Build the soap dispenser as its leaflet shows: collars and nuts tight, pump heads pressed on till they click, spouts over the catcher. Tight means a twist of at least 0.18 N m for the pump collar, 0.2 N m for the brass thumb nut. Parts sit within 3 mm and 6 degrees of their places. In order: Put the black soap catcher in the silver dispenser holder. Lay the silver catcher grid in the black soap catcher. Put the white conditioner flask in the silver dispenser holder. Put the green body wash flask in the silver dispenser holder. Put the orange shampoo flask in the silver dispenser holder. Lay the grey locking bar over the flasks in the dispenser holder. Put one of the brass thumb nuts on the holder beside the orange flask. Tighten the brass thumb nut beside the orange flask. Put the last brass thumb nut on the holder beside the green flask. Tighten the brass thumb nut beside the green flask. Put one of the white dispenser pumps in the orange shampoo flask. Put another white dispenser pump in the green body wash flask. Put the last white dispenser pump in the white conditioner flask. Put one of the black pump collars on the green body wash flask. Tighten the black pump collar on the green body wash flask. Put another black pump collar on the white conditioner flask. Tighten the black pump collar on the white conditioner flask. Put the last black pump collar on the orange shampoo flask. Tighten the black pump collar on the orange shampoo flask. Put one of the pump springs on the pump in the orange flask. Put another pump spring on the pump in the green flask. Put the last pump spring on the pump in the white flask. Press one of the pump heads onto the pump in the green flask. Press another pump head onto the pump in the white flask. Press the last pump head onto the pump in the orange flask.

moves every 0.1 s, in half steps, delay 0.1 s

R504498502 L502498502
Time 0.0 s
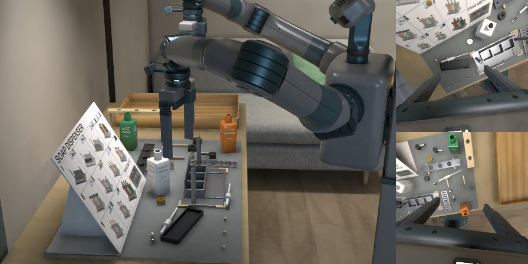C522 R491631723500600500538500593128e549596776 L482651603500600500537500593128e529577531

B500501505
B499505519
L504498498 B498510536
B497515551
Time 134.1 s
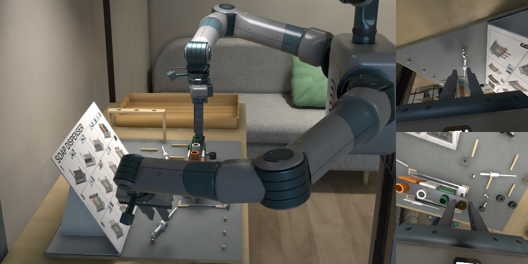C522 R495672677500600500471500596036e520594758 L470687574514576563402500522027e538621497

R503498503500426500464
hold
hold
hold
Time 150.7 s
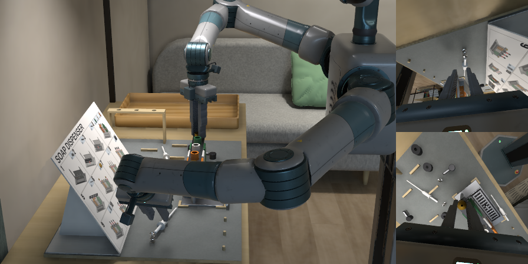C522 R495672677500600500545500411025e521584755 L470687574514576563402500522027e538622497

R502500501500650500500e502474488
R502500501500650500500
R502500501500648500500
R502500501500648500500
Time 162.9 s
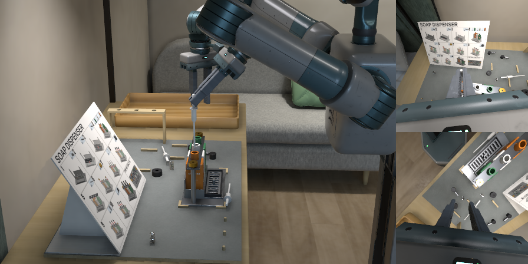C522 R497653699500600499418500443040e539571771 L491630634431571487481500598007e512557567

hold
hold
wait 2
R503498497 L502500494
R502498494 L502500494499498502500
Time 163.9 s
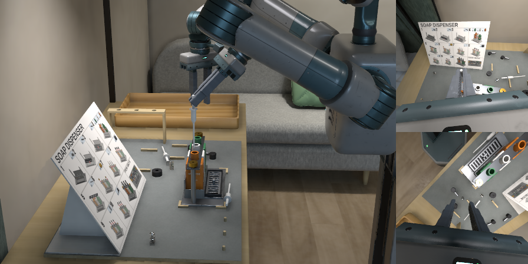C522 R497653698500600499418500443040e539571771 L491630634431571486480500598007e512557567

hold
L504504499
L506516500
L506540502
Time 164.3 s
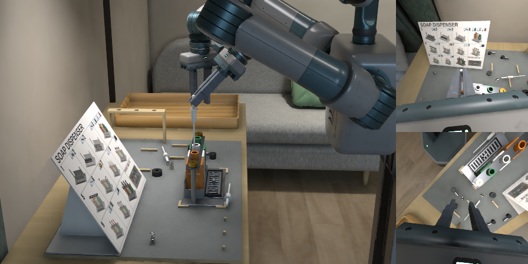C522 R497653698500600499418500443040e539571771 L491631634431571486480500598007e511558567

L506566502
L504588501
L504598499
L502590499e469558526
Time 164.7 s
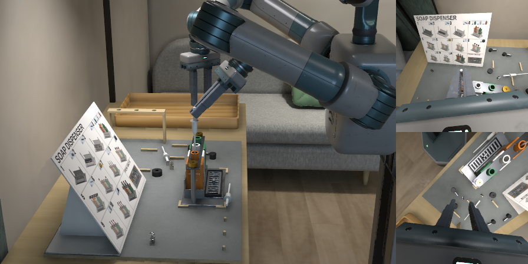C522 R497653698500600499418500443040e539571771 L492641634431571486480500598007e508563570

L504574499
L504552499e487526517
L505536497e494510513
L503528497e500498513
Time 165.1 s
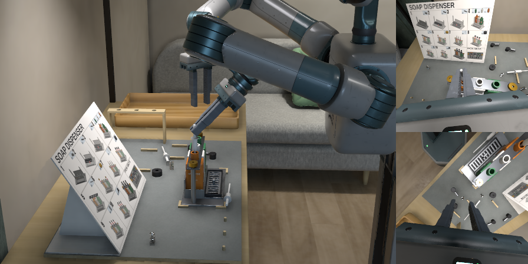C522 R497653698500600499418500443040e539571771 L492653634431571486480500598007e504571574

L503528497e500498513
L502536499e496510513
L503540497
L503540497
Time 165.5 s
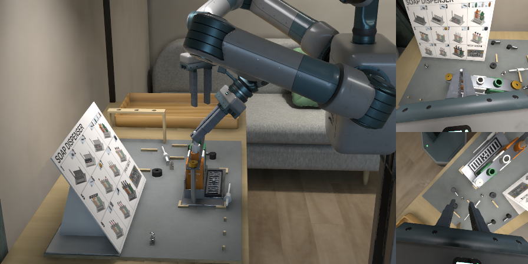C522 R497653698500600499418500443040e539571771 L492658634431571486480500598007e504571577

L502532499
hold
L502508499
hold
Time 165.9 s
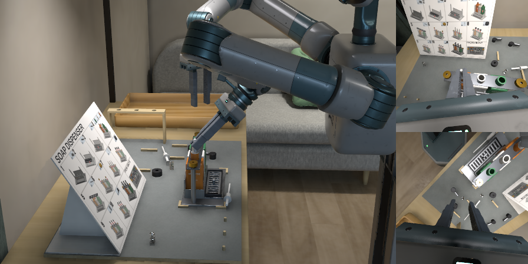C522 R497653698500600499418500443040e539571771 L492663634431571486480500598007e502575579

hold
hold
R494508494499476498500 L503502497500500500517
R485518489497450495503
R479528487495430494500
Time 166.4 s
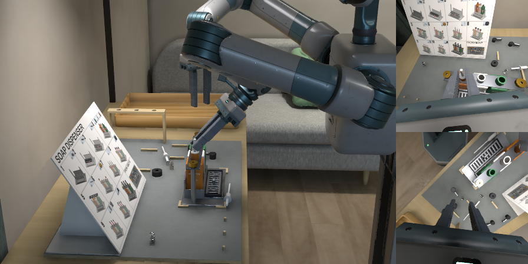C522 R496653698501600499422500438040e539572771 L492664634431571486480500598024e502575579

R477530487494420492494 L501494498
R477530487494418492500e465538483 L501474498
R479530487495416490493e463538478 L503452497501500496500
R476532489497416491500e461534471 L504432493503500484500
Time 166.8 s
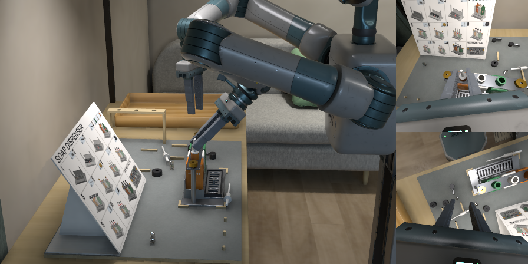C522 R492659696507600497456501410043e534578769 L492662634431571486480500598024e502575579

R476532489497416491500 L507428485505500470504
R474532488499416491496 L504440468508500461500
R476532489501416490497 L502462446510500455503
R476532491501416490500 L498482424510500453500
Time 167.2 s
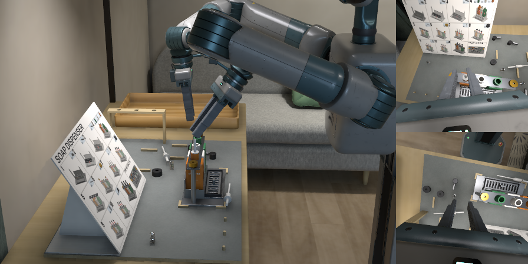C522 R488664694513599500502500400033e528584764 L492652631443581488480501598031e507567567

R475530492503416490500 L496496411511500451504
R475530494503416490500 L496502405511500451500
R473530494505416491500e461522449 L496504403511500451503e542548360
R473532494507416492503e464518447 L499506401511500451500e544550377
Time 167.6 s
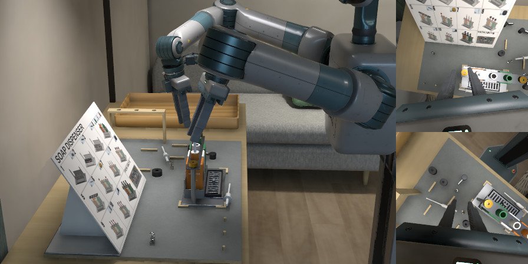C522 R484669693517598509548500412033e521589757 L491651617467594493480500598038e512571542

R472530496508416494496 L498506403510500453500e542548396
R472532496508416494500 L499506414509500457500
R470530497508416494494 L498502430507500464500
R468530496509416497500 L501500456
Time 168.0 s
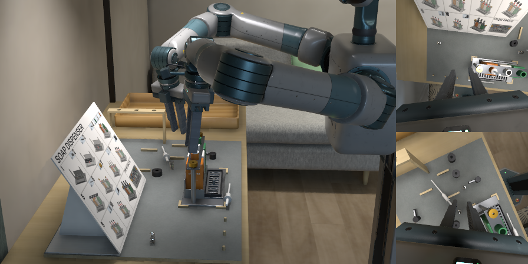C522 R479675692514597521583500444028e516592749 L491652602493600499481499598038e520578523

R468532496509416497500 L502500480501500490505
R468534496511416499500 L502498494
R467536498511418499500 L502498501500500500497
R471540500508430500500e488514478 L502498501
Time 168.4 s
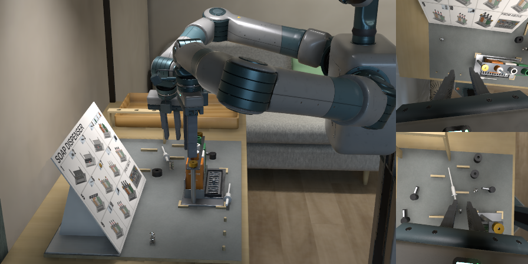C522 R473680692504595530599500489028e513594743 L490652598500600501481499598043e522581518

R477542499506446500503
R487530500504468501500
R495516503502484501496
R499504502
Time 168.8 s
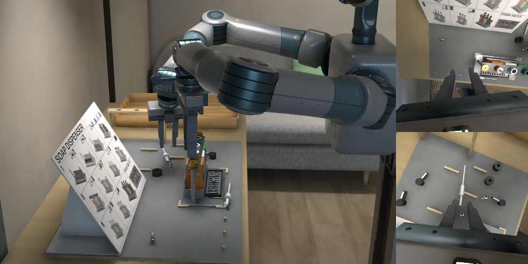C522 R469687691494594534598499518031e511597740 L490653598500600501481499598040e522582518

hold
R502498501499500502506
hold
hold
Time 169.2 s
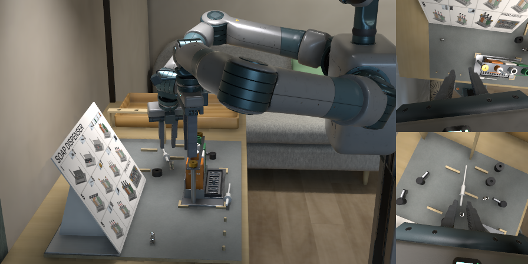C522 R469687691494594534598500519027e511597740 L490652598500600501481499598040e522582518

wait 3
R503498503 L503498505
R503498505 L503498505498500499500
hold
hold
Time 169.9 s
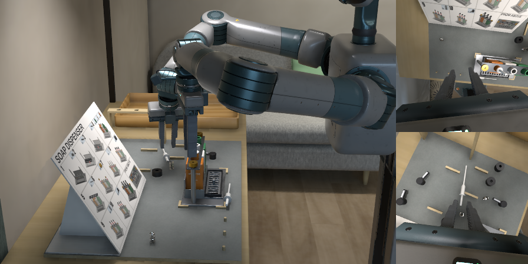C522 R469687692493594534598500519027e511597741 L490652598500600501481499598040e522581519

hold
hold
R500512508
R499530518
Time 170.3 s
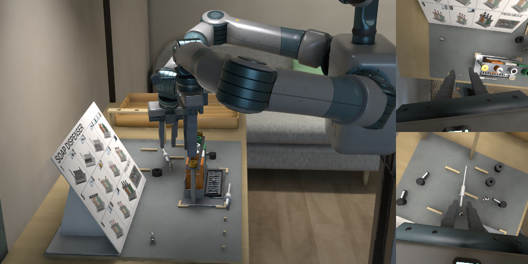C522 R469687692493594534598500519027e511597741 L490653598500600500481500598040e521581519

R498556520
R499572516500502500500
R501572511
R502558507
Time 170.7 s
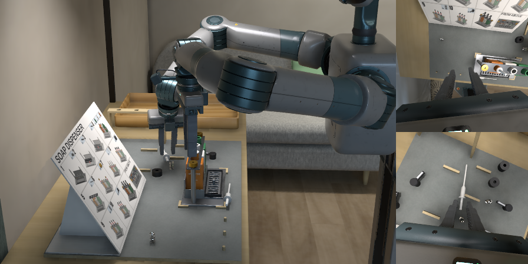C522 R468697695494594534598500518027e511603742 L490652598500600500481500598040e521581519

R502536507
hold
hold
R502500501
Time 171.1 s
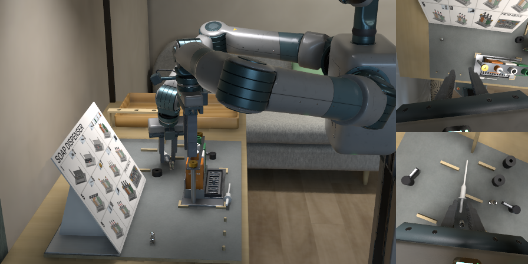C522 R468702696494594534598500518027e511606742 L490652598500600500481500598040e521581519

R502498501500500500474 L502498501
hold
R502498501
hold
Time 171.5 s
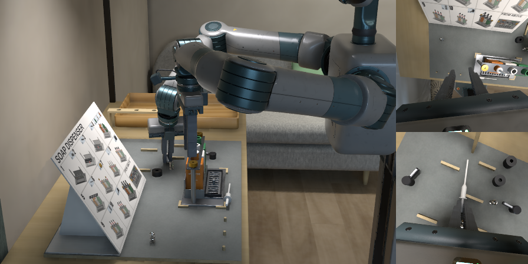C522 R468702696494594534598500518007e511606742 L490653598500600500481500598040e521581519

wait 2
R504478499
R504454499
R502416501
R500388500
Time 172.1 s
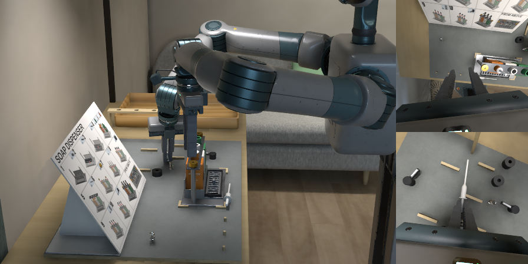C522 R468700695494594534598500518007e511605742 L490653598500600500481500598040e521581519

R499368502
R502360499498500499500e517422507
R511360493490506497500e523424515
R519366485480510496500e528434525
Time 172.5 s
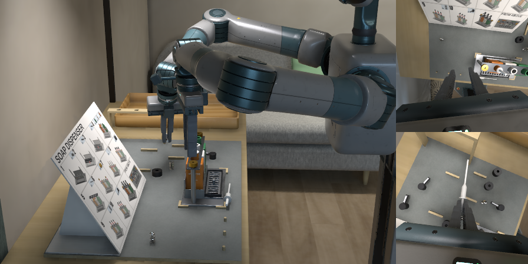C522 R468681695493594533598500518007e513594744 L490652598500600500481500598040e521581519

R527382475468518495500e532454539
R533402468460520494500e534472548
R534422464456524495500
R534434462455524497500
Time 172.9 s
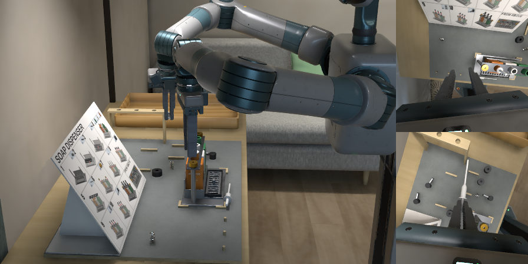C522 R472661692498598520599500511007e518584750 L490652598500600500481500598040e521581519

R535444460454524499500
R535450460454524501500
R535454460453524502500
R533458460453524504500
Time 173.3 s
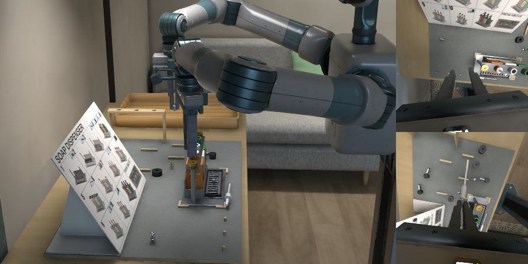C522 R477650685499600491600500495007e526585763 L490652598500600500481500598040e521581519

R531460461452524506500
R531462461452524506500
R528464463452524508500
R528466463453524509500
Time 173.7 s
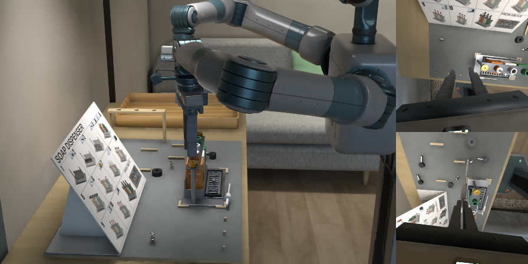C522 R482644679494595469599501483007e532588771 L490652598500600500481500598040e521581519

R528466463455524511500e551532557
R528464463454522513500e555526554
R528464463455522516500e553532552
R528464464455522516500e554532550
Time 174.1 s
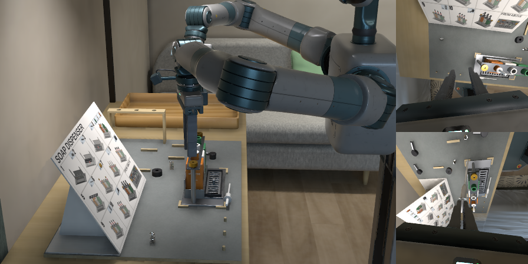C522 R486639673483584448595501470007e540593781 L490652598500600500481500598040e521581519

R527466466457524518500e551534545
R524466468457524518500
R526468468458522521500
R526470470460522521500
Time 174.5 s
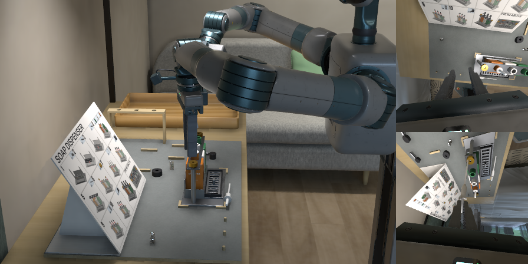C522 R490634667467566433590501457007e549598789 L490652598500600500481500598040e521581519

R525476472464520521500
R522486475469516518500
R515492484
hold
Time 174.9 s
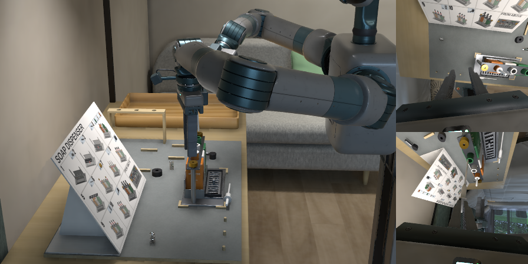C522 R493630663452547426584500446007e554604793 L490652598500600500481500598040e521581519

R503496497495502503500
hold
hold
hold
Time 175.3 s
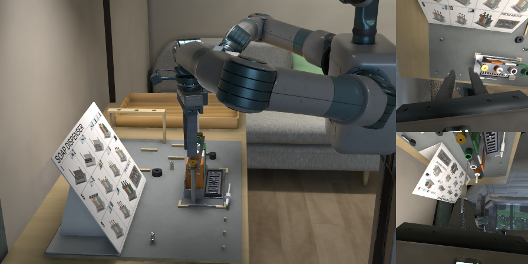C522 R494630662450542425583500444007e555608793 L490652598500600500481500598040e521581519

hold
hold
hold
R503500497
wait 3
R502504499
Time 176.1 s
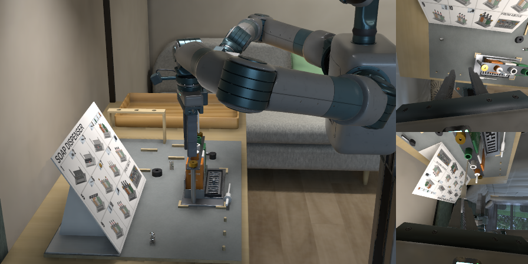C522 R494630662450542425583500444007e554608793 L490652598500600500481500598040e521581519

R502516499
R502540499
R502566499e498540499 Le497502503
R502588499
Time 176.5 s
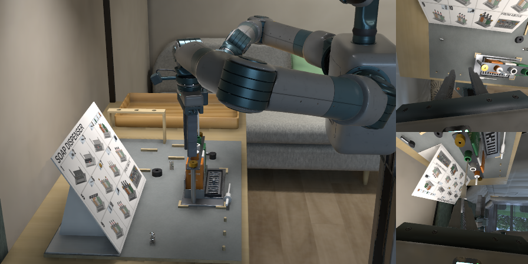C522 R494634662450542425583500444007e554610793 L490652598500600500481500598040e521581519

R503596497
R505588497
R504574499
R504554499
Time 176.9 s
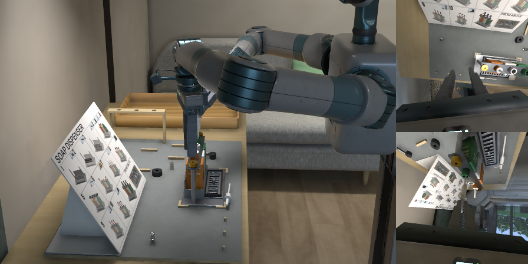C522 R494649662450542425583500444007e555620793 L490652598500600500481500598040e521581519

R502538501
R502530501
R502528501e499512496
R502534499
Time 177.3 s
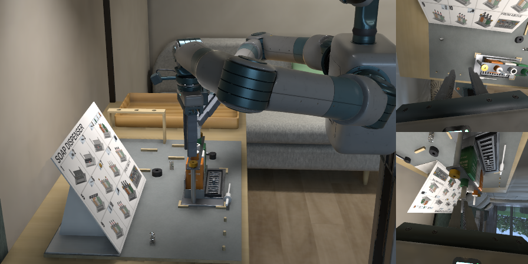C522 R494656662450542425583500444007e556626793 L490652598500600500481500598040e521581519

R502540499
R502540499
R502532501
R502520501
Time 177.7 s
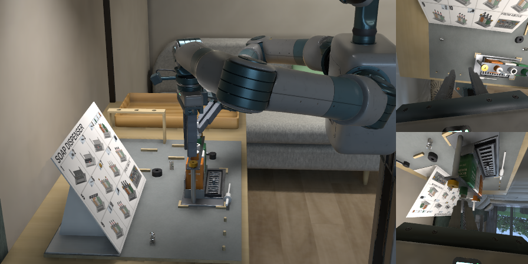C522 R494662662450542425583500444007e556629793 L490652598500600500481500598040e521581519

hold
hold
R502502499502500499500
hold
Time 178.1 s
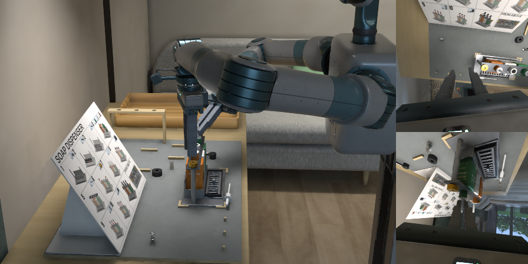C522 R494663662449542424583500444007e557631793 L490652598500600500481500598040e521581519

hold
hold
R502502499500500500517
hold
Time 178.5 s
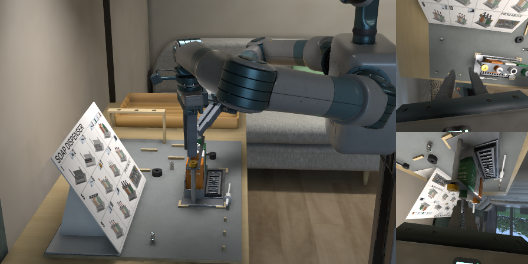C522 R494664662450542425583500444022e556631792 L490652598500600500481500598040e521581519

R502500499
hold
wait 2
R502490501
R502476501
